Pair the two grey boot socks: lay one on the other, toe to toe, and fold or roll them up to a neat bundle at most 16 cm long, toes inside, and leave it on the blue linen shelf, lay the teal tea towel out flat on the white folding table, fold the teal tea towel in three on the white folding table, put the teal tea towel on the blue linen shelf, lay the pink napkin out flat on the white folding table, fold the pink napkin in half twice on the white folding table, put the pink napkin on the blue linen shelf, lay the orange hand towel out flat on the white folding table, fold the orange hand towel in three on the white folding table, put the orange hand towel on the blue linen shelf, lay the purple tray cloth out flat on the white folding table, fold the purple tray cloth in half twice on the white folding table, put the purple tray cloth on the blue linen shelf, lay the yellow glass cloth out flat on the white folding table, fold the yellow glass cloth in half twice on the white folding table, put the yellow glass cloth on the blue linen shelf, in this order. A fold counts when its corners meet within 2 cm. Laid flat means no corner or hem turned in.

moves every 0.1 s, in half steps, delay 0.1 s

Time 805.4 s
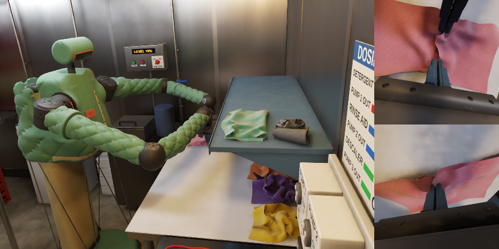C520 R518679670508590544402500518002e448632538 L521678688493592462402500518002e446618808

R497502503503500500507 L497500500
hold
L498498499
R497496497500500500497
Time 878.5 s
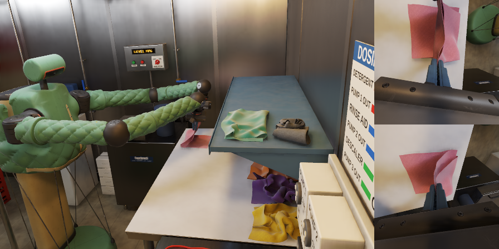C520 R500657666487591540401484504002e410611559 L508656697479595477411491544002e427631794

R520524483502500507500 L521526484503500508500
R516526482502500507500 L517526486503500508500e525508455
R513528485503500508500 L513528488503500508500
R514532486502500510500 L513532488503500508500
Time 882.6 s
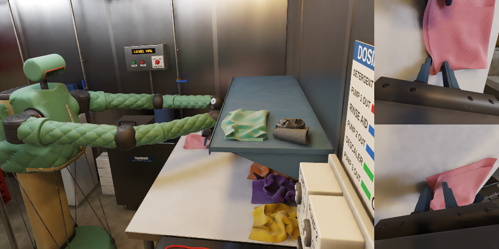C520 R517679659477588542403476498026e414624579 L520678688471592475407479531026e435638777

R511492496499506489500 L510494495496496489500
R514492496499506489500 L511492496496496489500
R512492495499504489500 L510492495499496489500
R511490496499504489500 L508490497499496489500
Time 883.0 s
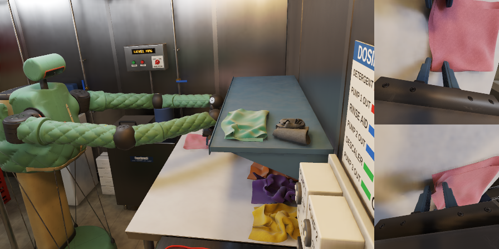C520 R520679658486590542401484502026e414623576 L523677687479594472405487529026e434638779

R508488497501504490505 L505488497498496490505
R507482498499504492500 L504484498498496490500
R506474500499504492507 L503476497498498490500
R504464501499504492500 L503464497497498492500
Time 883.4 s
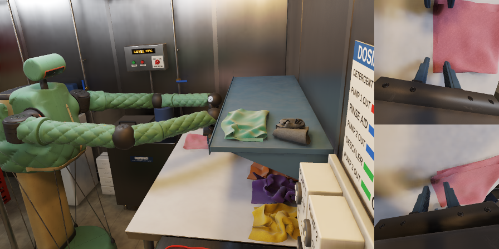C520 R523676658493591542401491505033e413622574 L525675687487595471404495526031e433638781

R504458498499504492504 L503456497497496492507
R504452498499504492500 L505452497498496490500
R503454497499504492503 L505454497498498493500
R501462498 L504464498498500496500
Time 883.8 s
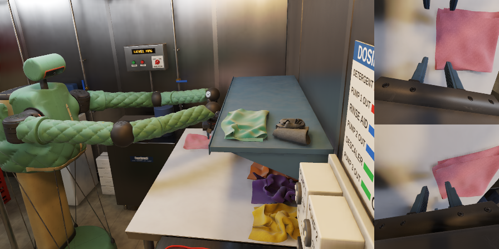C520 R524668658500591541400497508040e413617571 L526666686494595469403502524038e433635783

R500472500501502496500 L501474498500500497500
R499484502 L498486499
L497492497498498499505
R497496497
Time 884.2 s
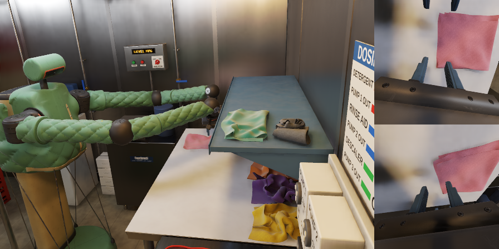C520 R525663658503591541400499509040e413614570 L527662686495595468403503524038e433634783

L497496500500500500500
hold
L497496497501500498497
hold
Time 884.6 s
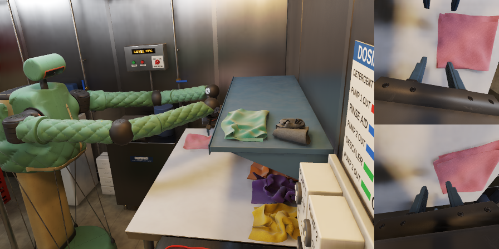C520 R525663658503591541400499509040e413614570 L527662686495595468403503524043e433634783

L497496500500500500500
L497496500
hold
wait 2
R494496498
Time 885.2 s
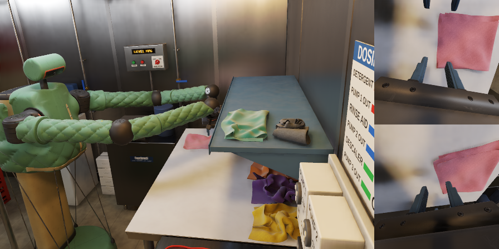C520 R525663658503591541400499509040e413614570 L527662686496595468403504524040e433634783

hold
hold
hold
R497496497497498500500 L497496500
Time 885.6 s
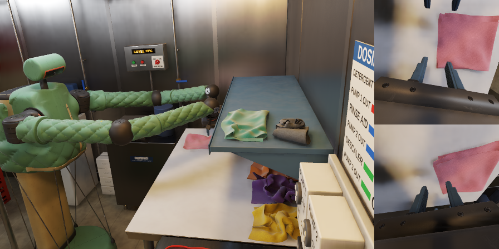C520 R525663658503591541400499509040e413614569 L527662686496595468403504524040e433634783

R495496496497494500500 L495494503500500500505
R494496498497490500500 L494490508
R493496496496484499500 L492488512500500497500
R493494496493480499500 L493486515e499496502
